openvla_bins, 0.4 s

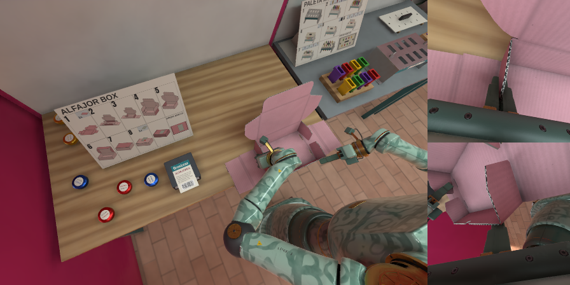R 465 79 813, -67 40 62, 70 9 71, 0. L 206 59 846, -19 -1 98, 92 -36 17, 3. Base. Camera 1636, 3 -36 -93

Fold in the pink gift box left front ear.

128 127 128 128 128 128 0 129 134 132 156 118 133 10 128 128 128
